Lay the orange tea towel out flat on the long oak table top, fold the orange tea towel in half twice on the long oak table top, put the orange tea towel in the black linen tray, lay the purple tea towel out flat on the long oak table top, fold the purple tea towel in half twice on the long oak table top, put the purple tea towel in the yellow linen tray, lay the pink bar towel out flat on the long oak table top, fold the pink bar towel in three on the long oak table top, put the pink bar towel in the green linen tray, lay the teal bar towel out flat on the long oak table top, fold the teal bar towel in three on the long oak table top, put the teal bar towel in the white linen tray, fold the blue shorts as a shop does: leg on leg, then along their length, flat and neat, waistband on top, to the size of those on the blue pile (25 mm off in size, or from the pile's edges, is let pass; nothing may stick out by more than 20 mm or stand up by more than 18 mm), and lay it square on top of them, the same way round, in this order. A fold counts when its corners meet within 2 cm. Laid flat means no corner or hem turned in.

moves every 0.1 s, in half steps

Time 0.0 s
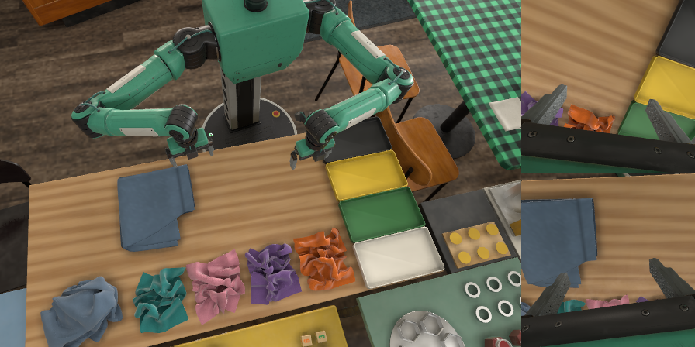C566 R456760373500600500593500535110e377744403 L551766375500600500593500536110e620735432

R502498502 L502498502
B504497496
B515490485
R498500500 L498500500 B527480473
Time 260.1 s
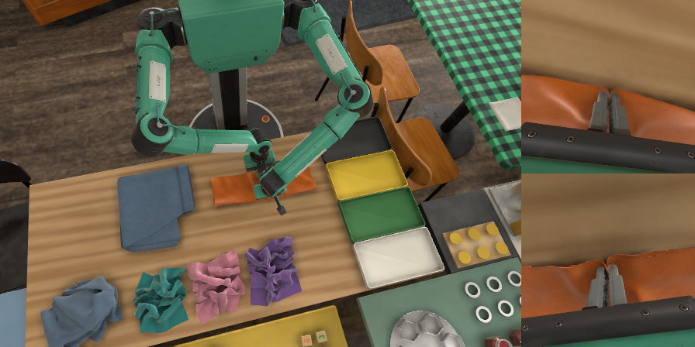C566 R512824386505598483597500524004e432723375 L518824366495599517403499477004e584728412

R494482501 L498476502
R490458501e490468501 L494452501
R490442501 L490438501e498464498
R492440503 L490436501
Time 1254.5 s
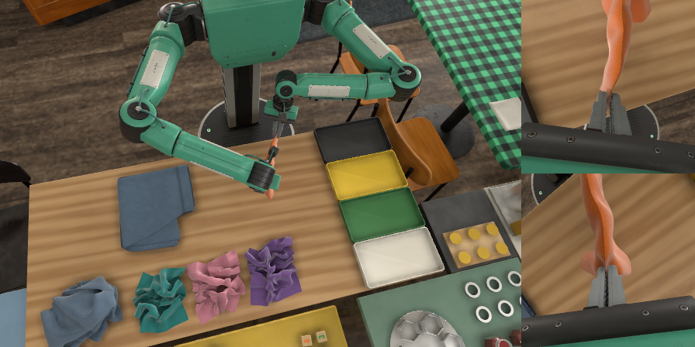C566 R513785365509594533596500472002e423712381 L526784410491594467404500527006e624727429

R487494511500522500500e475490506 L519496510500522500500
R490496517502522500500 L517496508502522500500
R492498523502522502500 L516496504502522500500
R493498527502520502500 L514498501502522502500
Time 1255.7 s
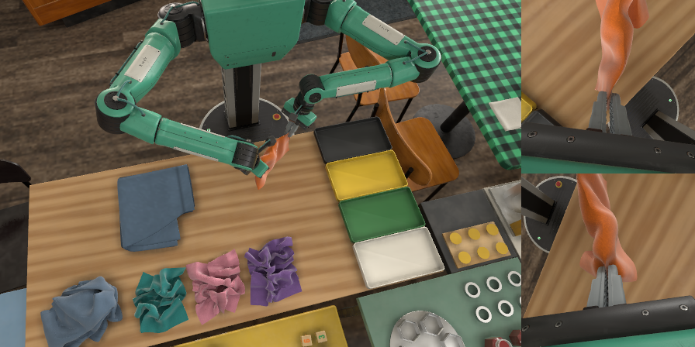C566 R508784379521593529572505431002e409707385 L537783411474594480428495569006e641724446

R493498527504522502500 L514498501502520502500
R493496527504520502500 L514498501502520502500
R493496527502520502500 L516500502502522502500
R493496527502522502500 L516498504502522500500
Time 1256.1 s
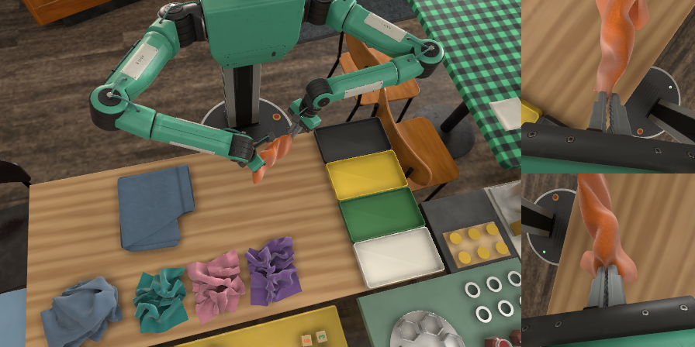C566 R507784385524593527560508420002e406705387 L540783411469594486440492580006e644724450

R493498527502522502500 L516496504502520500500
R493498527502520502500 L516496502502522502500
R493498527504520502500 L514498501504522502500
R493498527504522502500 L516498504504522502500
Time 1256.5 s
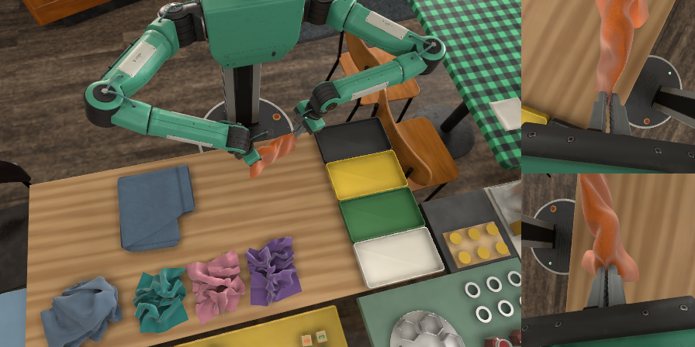C566 R506783391526593525547511412002e403704388 L544783411466594493453490588006e646724454

R491500527502522502500e491486505 L516498504502520502500
R491500529502522502500 L516498504502520502500
R493498529502522502500 L516498504502522502500
R493498527502520502500 L516498504502522502500
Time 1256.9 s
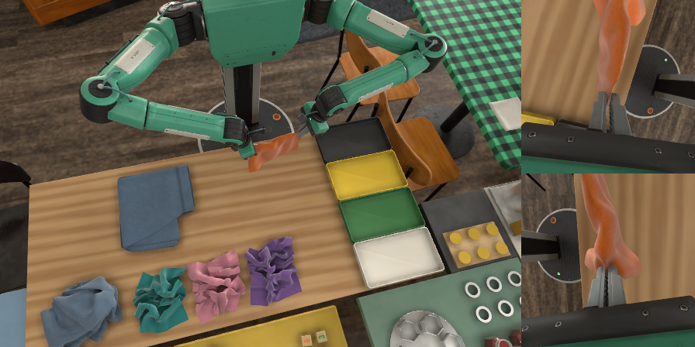C566 R504784396529593522531513406002e401701389 L547783411464593500468488594005e648725456

R493496525502518502500 L514496501502520500500
R496496518502512500500 L508498501502512500500
L502498502
hold
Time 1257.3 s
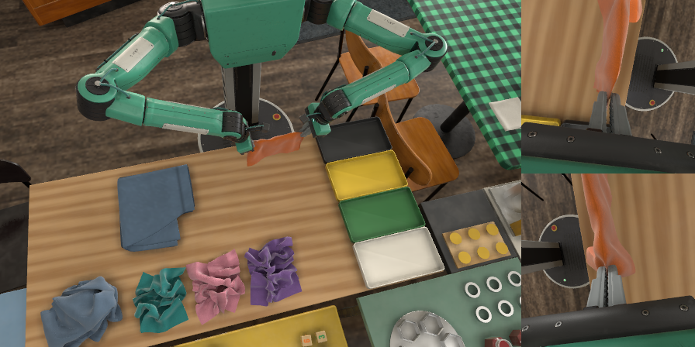C566 R503783400530593520523514404002e399699390 L549783411464593505477486596005e648725457

hold
hold
hold
hold
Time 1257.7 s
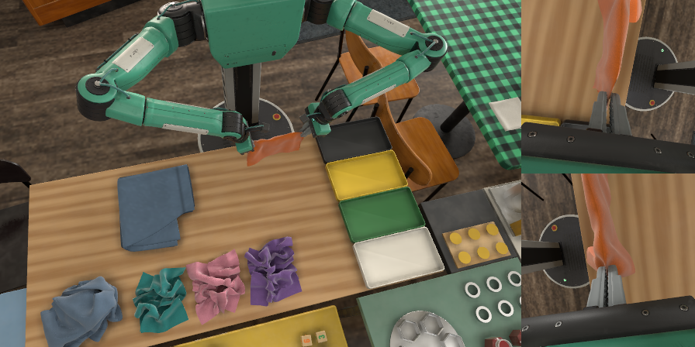C566 R503783400530593521523514404002e399700390 L549783411464593504477486596005e648725457

hold
hold
hold
hold
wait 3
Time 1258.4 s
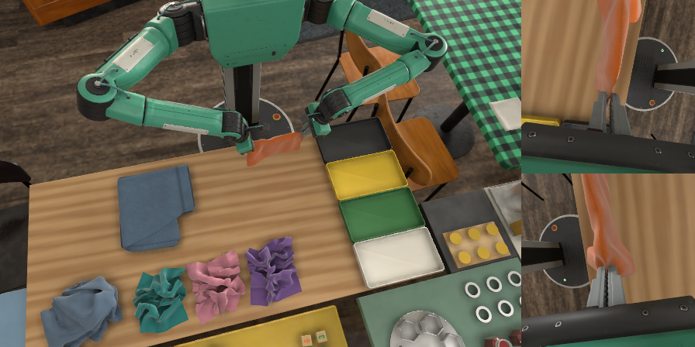C566 R503783400530593521523514404002e399700390 L549783411464593504477486596005e648725457

R521498512502500502500 L523498512502502500500
R546498521504500502500 L546496521504502500500
R560498526506500503500e565496476 L560498526506500503500
R558498524506502501500e560498480 L558500526506500503500e525494553
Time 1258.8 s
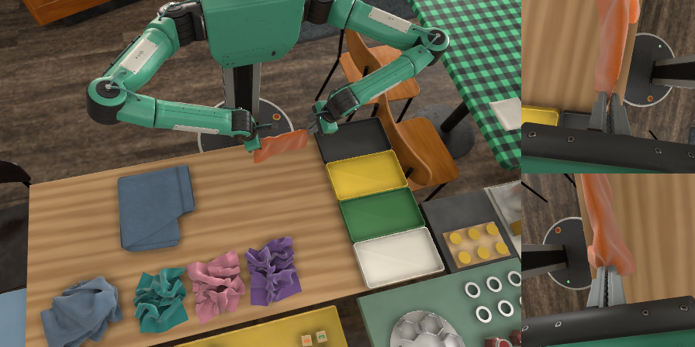C566 R511783403529593523523517404002e409699387 L557782414463593507477484596005e653725465

R554498521506502501500e558502482 L554498523506500501500
R552498521504500500500e558504484 L550496523506500501500
R550498521504500500500e558506486 L550498523506500501500
R552496523506500501500e556506487 L552496523506500501500
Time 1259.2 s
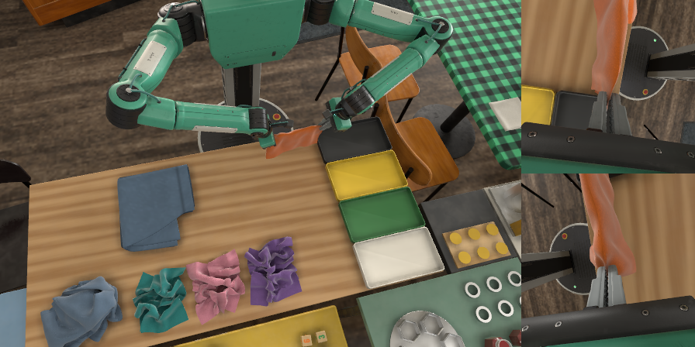C566 R523783407528592527522521405002e421699383 L569782419462592511477480595005e657724477

R552498523506500501500 L552496525506500501500
R550500525506500501500 L554498525506500501500
R550498525506500501500 L552498523506500501500
R550496523506500501500 L550498523506500501500
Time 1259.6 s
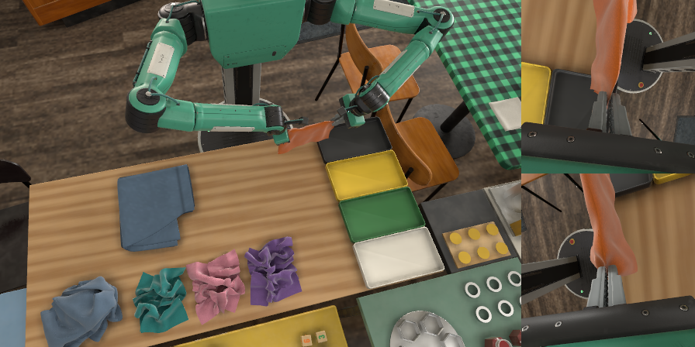C566 R535783412527591531522526406002e433701381 L581782424461591514478475594005e660724488

R550498523506500501500 L550496523506500501500
R552498521504500500500 L552496523506502501500
R554498523504502500500 L552498523506502501500
R554498525506502501500e558508502 L554498523506500501500
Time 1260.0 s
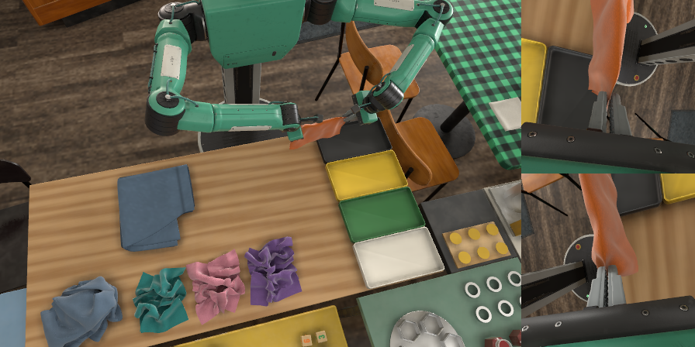C566 R547783416526590534521529407002e446703381 L592782428460590519478471593005e662724498

R549498529506500501500 L549498529508500501500
R545496535506500501500 L545498535508500501500
R540498538506500501500 L543498536506500501500
R540500540506500501500 L542500538506500501500
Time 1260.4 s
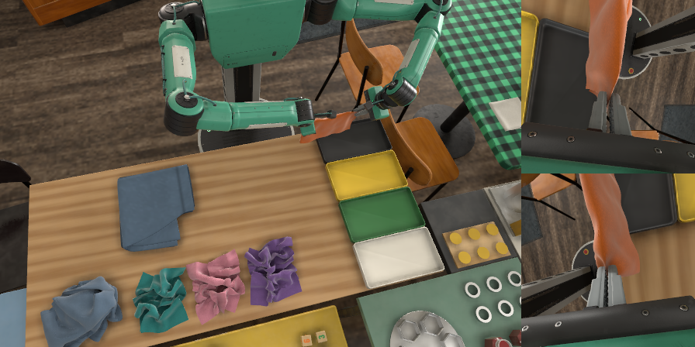C566 R557783423525589539521534408002e457704382 L603782435459588523478466592005e663723508

R540500540506500501500 L542500538506500501500
R542500538506500501500 L542500538506500501500
R543500536506500501500 L542500538506500501500
R543500534506500501500 L543500536508500501500
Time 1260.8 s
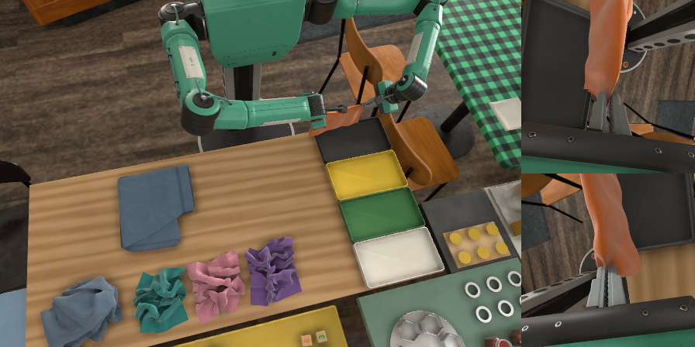C566 R567783431524587543521538410002e468708384 L613783443458587526478462590005e662723517

R543500536506500501500 L545500537508500501500
R543500536506502501500 L543500536506502501500
R542500538506502501500 L542500538506502501500
R538498538506500501500 L541500536506500501500
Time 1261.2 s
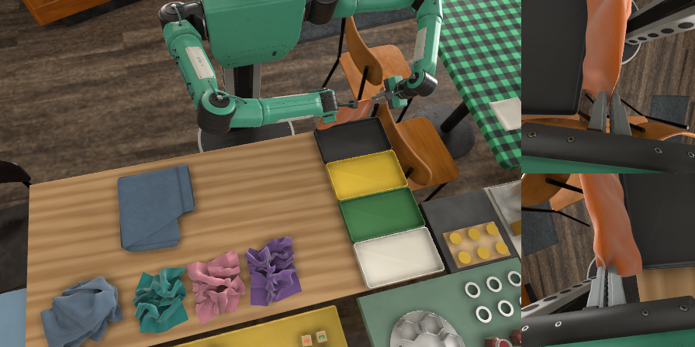C566 R577784439524585547520543412002e478711387 L623783451458585531479458588005e661722525

R524498524 L524498520
L507498507
hold
hold
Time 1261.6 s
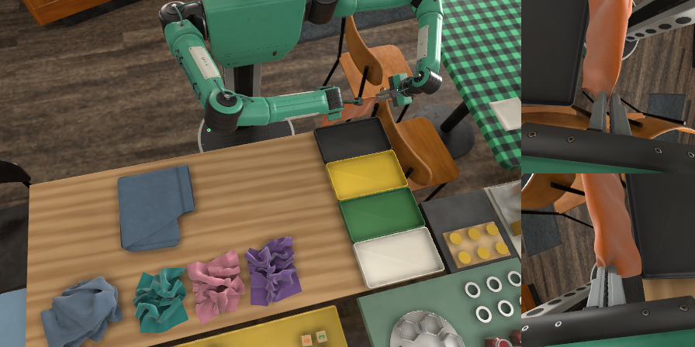C566 R580784442524585548520544412002e481712388 L626783453457585532479456588005e661722527

hold
hold
hold
R496498502
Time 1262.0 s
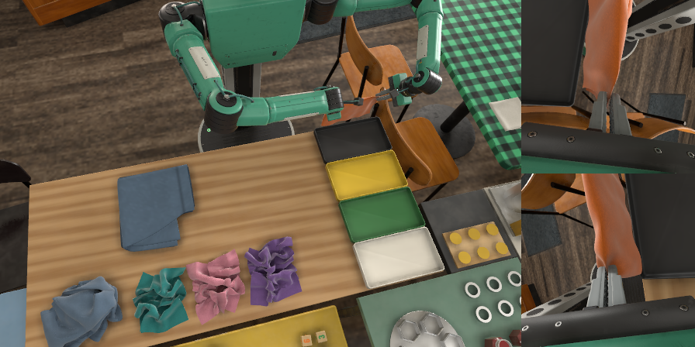C566 R580784442524585548520544412002e481712388 L626783453457585532479457588005e661722527

hold
hold
hold
hold
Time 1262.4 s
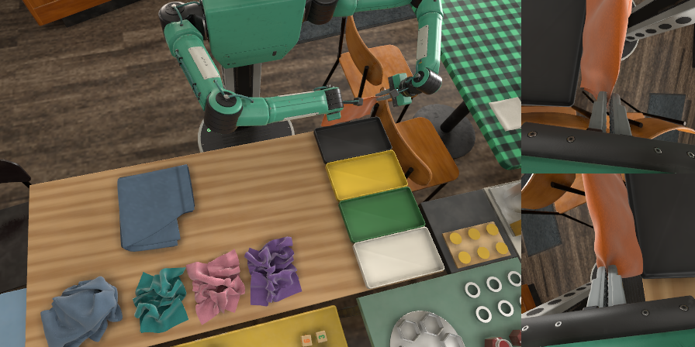C566 R580784442524585548520544412002e481712388 L626783453457585532479457588005e661722527

hold
hold
hold
hold
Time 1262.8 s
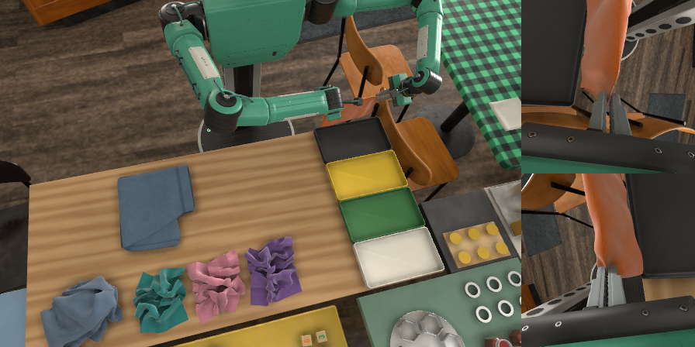C566 R580784442524585548520544412002e481712388 L626783453457585532479457588005e661722527

hold
hold
hold
hold
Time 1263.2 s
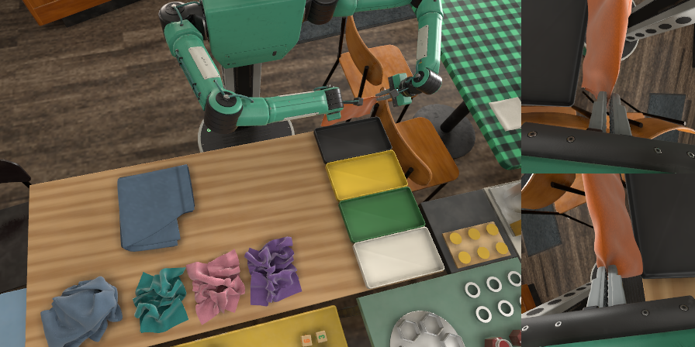C566 R580784442524585548520544412002e481712388 L626783453457585532479457588005e661722527

hold
hold
hold
hold
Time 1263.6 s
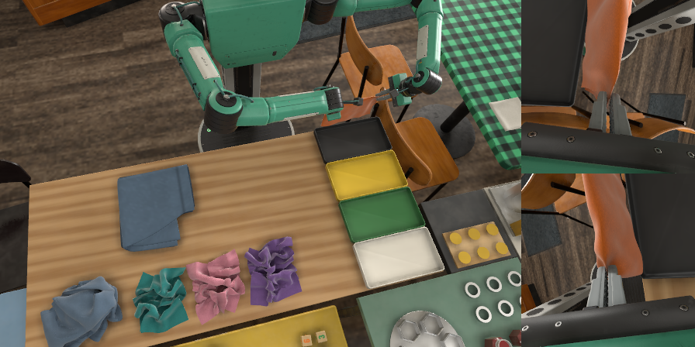C566 R580784442524585548520544412002e481712388 L626783453457585532479457588005e661722527

hold
R496510516502500500500 L496510518502500500500
R493522531504500500500 L495522532504500500500
R492528539504500502500e516514506 L494526540504500500500
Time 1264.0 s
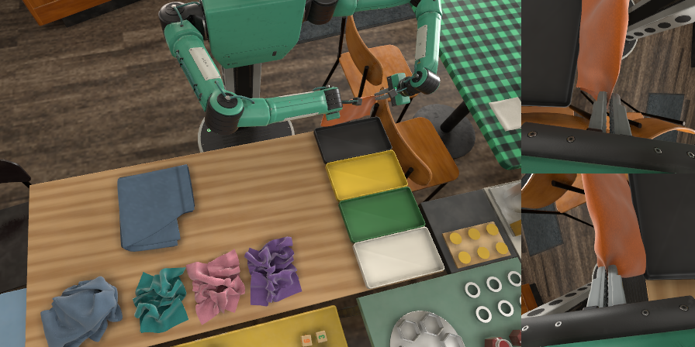C566 R580786445523584549520545413002e482714388 L626786456457584533479455587005e660722529

R493528533504500500500e516514506 L494526538504500500500e496498516
R494532520504500500500 L494530523504500500500
R495538506 L495536508504500500500
R498536500504500500500 L498536498504500500500
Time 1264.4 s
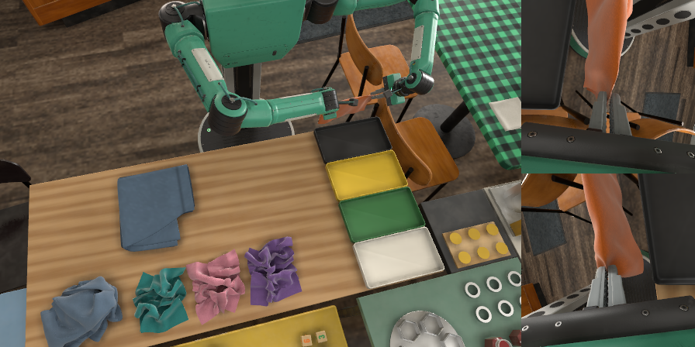C566 R579793449523583551520548414002e484718389 L625793461457583535479453586005e660722531

R498538500 L498538498
R498538502502500500500 L498538500502500500500
R496536500502500500500 L498534500502500500500
R499528488 L501528490502500500500
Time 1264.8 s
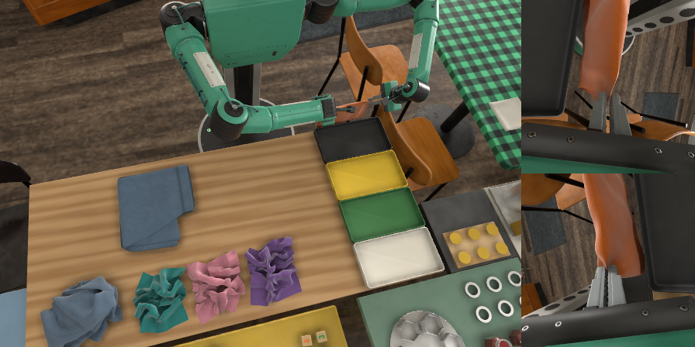C566 R579802449523582553520550416002e485725389 L625801461456582537480451585005e661723527

R504518476 L506520478
R505514472 L505516472
R505514470 L503516470
R505514472 L505514470e506504458
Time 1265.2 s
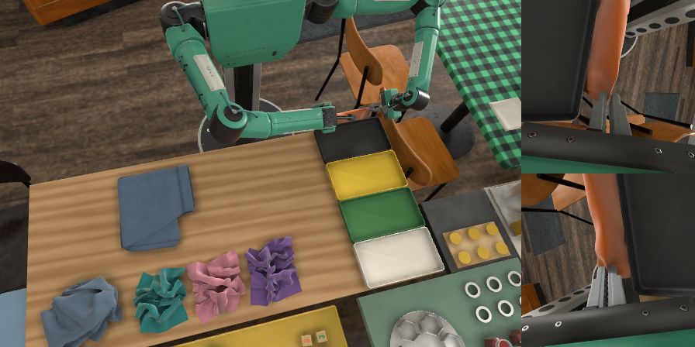C566 R581806443523581553519550416002e484729389 L626806455456581538480450584005e662725520

R502514476 L505514472
R502508484 L504506482
hold
L498498502
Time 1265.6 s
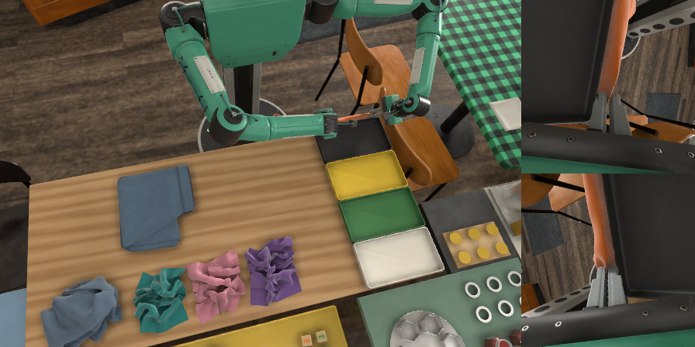C566 R582808439523581554519550416002e484731389 L628808451456582538480450584005e662725515

hold
hold
hold
R496498500 L498496500
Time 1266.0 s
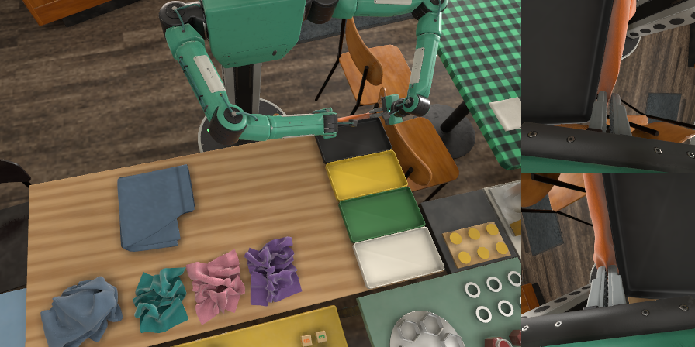C566 R581808439523582553519550416002e484731389 L627808451456582537480450584005e662725515

R496498500
hold
hold
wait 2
R501502488 L499500490
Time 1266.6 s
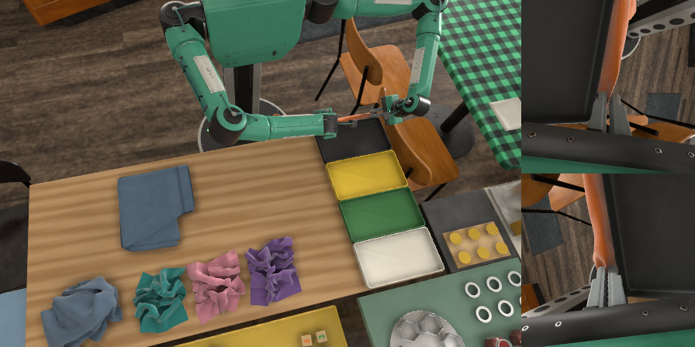C566 R581808439523582553519550416002e484731389 L627808451456582537480450584005e662725515

R503508474498500500500 L502504476498500500500
R505510470 L505508470
R505510470498500500500 L507508471498500500500
R505510470496500500500 L507508471496500498500
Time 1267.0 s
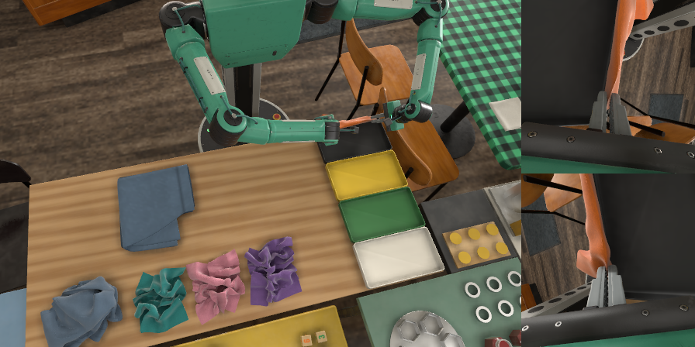C566 R583811432523582552520549415002e484733389 L629810444456582536480451585005e662727510

R505510468 L507510471496500498500
R505510468 L505510470
R505510468498500500500 L505510470498500500500
R503508472 L505510472
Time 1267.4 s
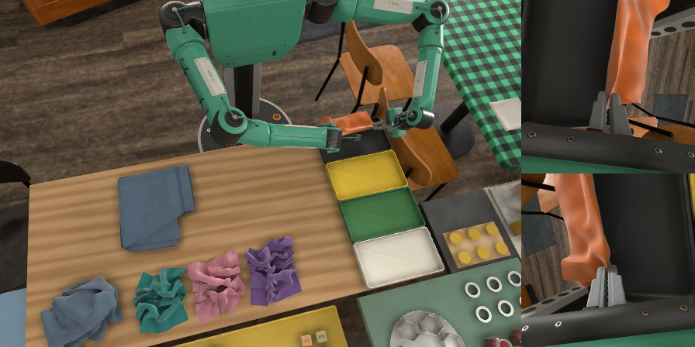C566 R585813425523583551520547414002e484736390 L631813437456583535480453586005e662729504

R503508474 L502508476
R502508476 L502506476
R502508476 L503506474
R502508476 L503506474
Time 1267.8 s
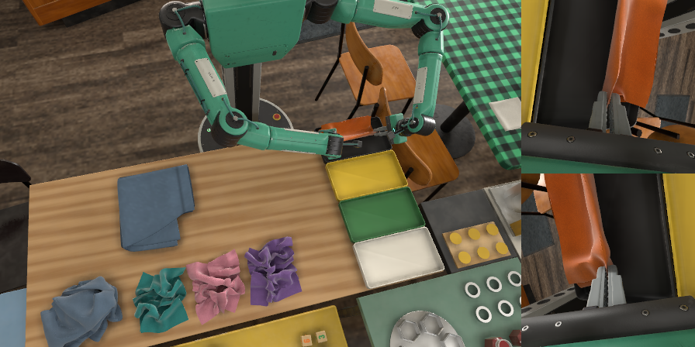C566 R586816420523583551520547414002e485738391 L631815432456583535480453586005e662730498

R502508478 L504506476e497502472
R501502486 L501502486e498498480
L500498496
hold
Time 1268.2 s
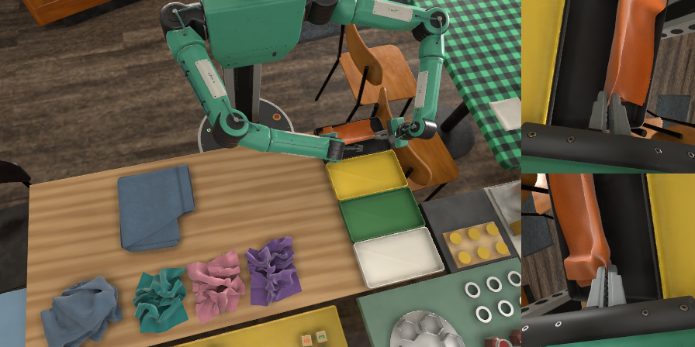C566 R586816417523583551520547414002e485739391 L632816429457583535479453586005e661730494

hold
hold
hold
R498502496502500500500 L500500496502500500500
R499504490504500500500 L503502490504500500500
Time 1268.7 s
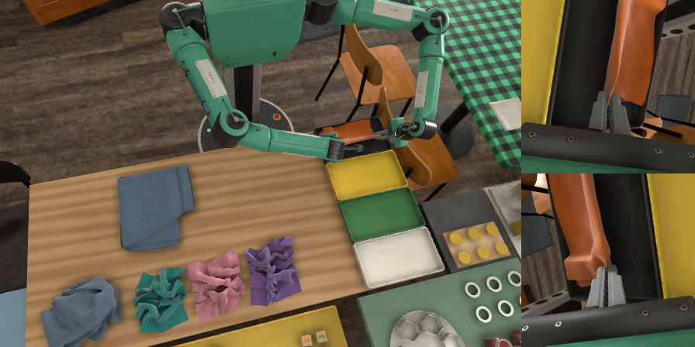C566 R586817417523583551520548414002e485740391 L632816429456583535480453586005e661730494

R499506488506500501500 L503504488506500501500
R497506488506500501500 L503506490506500501500
R497506488506500503500 L503506490506500501500
R497504488506500503500 L501504488508500501500
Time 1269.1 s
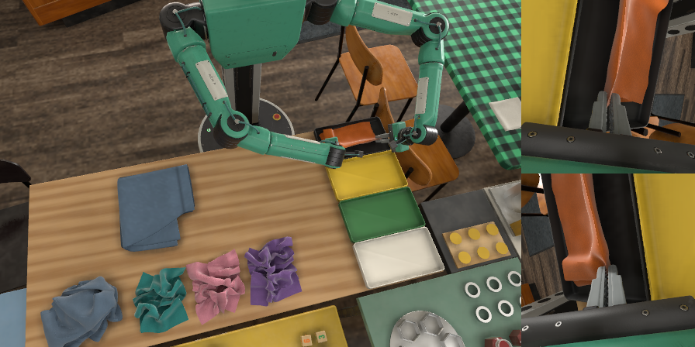C566 R586818414522581555519552417002e486743392 L633818426456581539480449584005e660732489

R497506490510500503500 L503506488512500503500
R499508490514500503500 L503508490514500503500
R499506494510500503500 L502504496510500501500
R496502498504500500500 L500500500
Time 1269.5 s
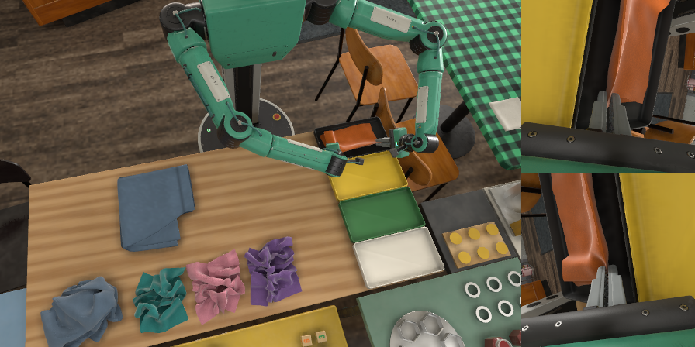C566 R587820411520576561518559421003e488747395 L634819423454576545481442579005e658734482

hold
hold
hold
R496500500506500503500 L500498502508502501500
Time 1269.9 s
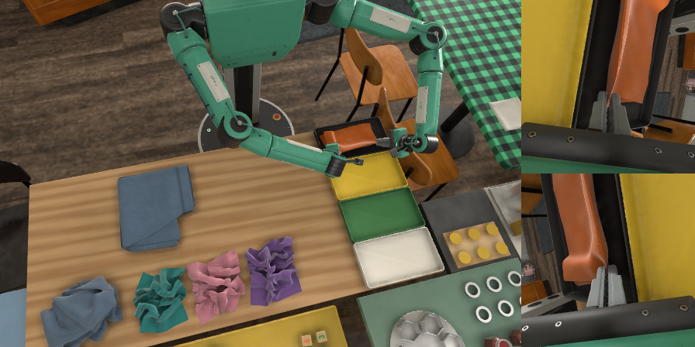C566 R587820412521576562518559421003e488748395 L634819423454576545481442579005e658734482

R496498500514500505500 L500498502514502503500
R496498500510500503500 L500498500510500503500
L500498502504500500500
hold
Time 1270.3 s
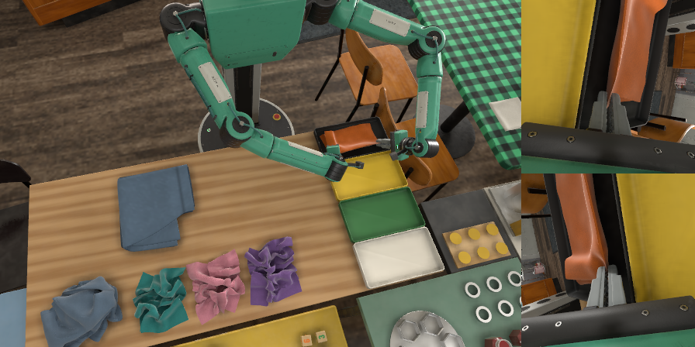C566 R587820411520572567517565426002e490750396 L634820423453572550482436575005e657736479

hold
hold
R496500500500500500514 L500498502500500500514
R496500502500500500510 L500496502500500500508
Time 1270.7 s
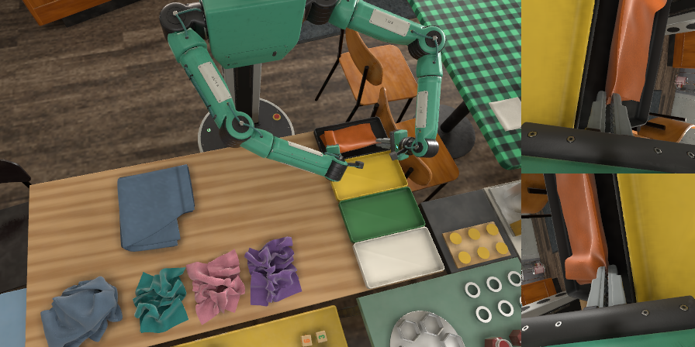C566 R587820411520572567517565426002e490750396 L634820423453572551482436575018e657736478

L498496502
hold
hold
hold
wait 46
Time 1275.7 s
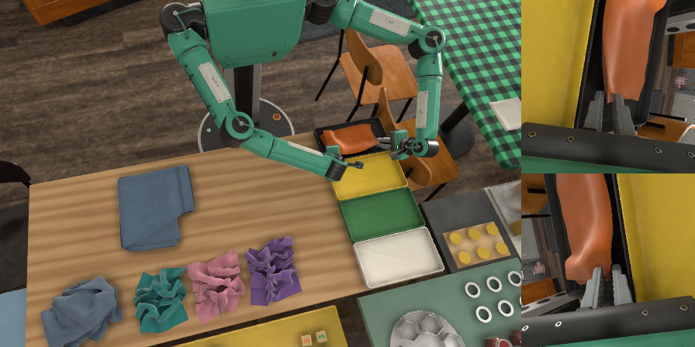C566 R587820411520572567517564425013e490750396 L634819423453572551482436575013e657736479

R498492496502500500500 L498492496502500500500
R501486490504500500500 L501486490504500500500
R501482488504500500500 L501484488504500500500
R501482490504500500500 L501484488504500500500
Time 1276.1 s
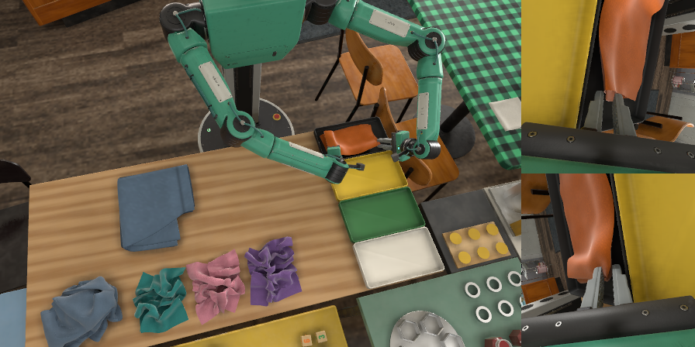C566 R587818409519571568517566427013e491750397 L635818422452571552483434573013e656736476

R501482488 L501482486
R501482486 L502480484
R500480484 L502480484
R500480484 L502478484
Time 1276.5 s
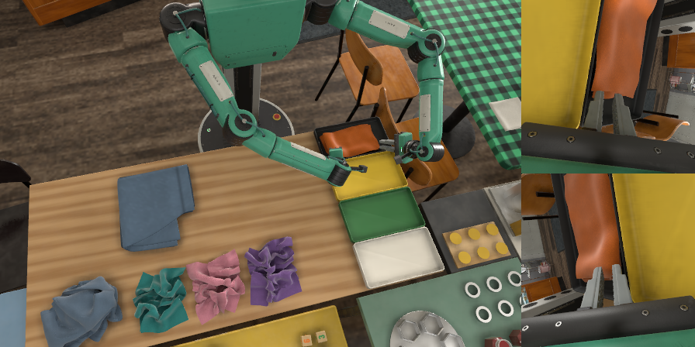C566 R588815406519570569517567428012e492748397 L635814418452570553483433573013e655735474

R501480488492500499500 L501476490492500497500
R500478496484500496500 L500476496484500496500
R498474498480500496500e489462485 L500474500482500496500
R498474500482500496500e491460487 L498472498482500496500
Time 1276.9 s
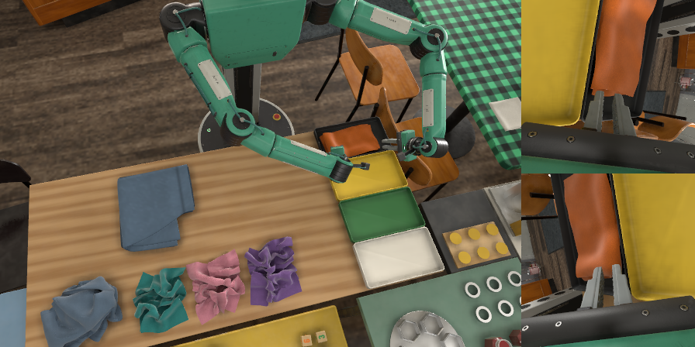C566 R588810404520576562518560422012e490742395 L636809416454575547482440578013e657732477

R500474498482500496500 L496474498482500494500
R498478498482500494500 L496478500482500494500
R495476506482500494500 L495476506480500496500
R492480515480500494500 L494480516480500496500
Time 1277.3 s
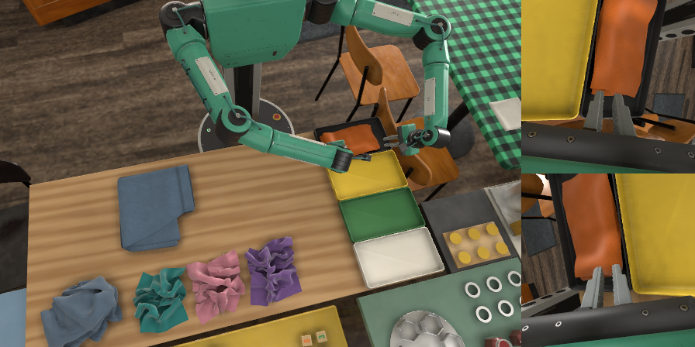C566 R588806404523582552519548415012e487734391 L636805416457583536480452586013e660728485

R492480519480500496500 L492482521480500496500
R492482521480500496500 L492482521480500496500
R494484522482500496500 L494482522482500496500
R494484522482500494500 L494482522482500496500
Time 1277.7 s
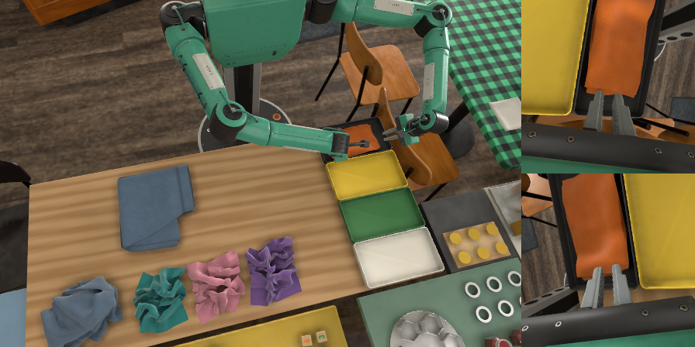C566 R587802408525588540521535409012e484725389 L635801420459588524479466591013e662726497

R494484520480500494500 L494482520480500494500
R494482522480500496500 L492480519480500494500
R494482522482498496500 L492480521482500496500
R496482522482498496500 L494482522482500496500
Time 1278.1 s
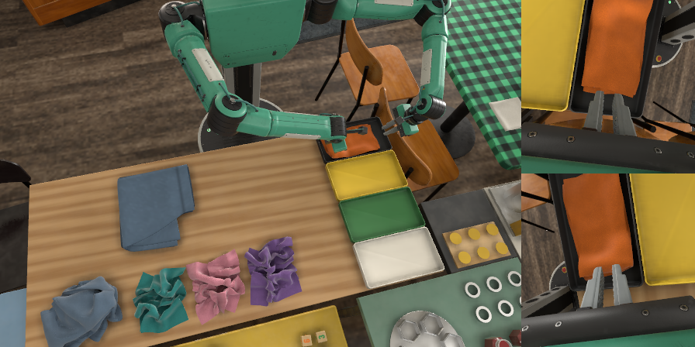C566 R587799412529592527522521405012e484715389 L634798425463592511478480595013e662724509

R494480520480500496500 L494484522480500496500
R492480519482500496500 L492484519482500496500
R493486513490500497500 L495488514490500497500
hold
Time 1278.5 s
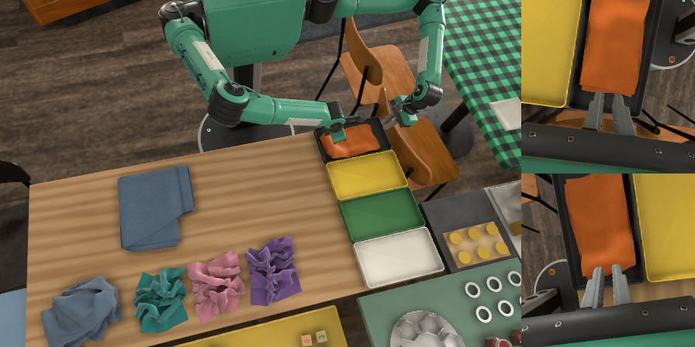C566 R586796416531594516523509403012e485706390 L633795428465594500477492597013e662723519

hold
hold
hold
hold
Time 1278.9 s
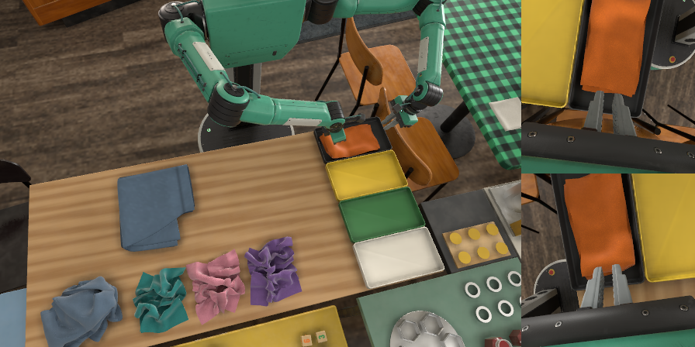C566 R586796416531594516523509403012e485706390 L633795428465594500477491597013e662723519

R498496504 L497498506
R500496504 L497498506
hold
R498498502498500500500
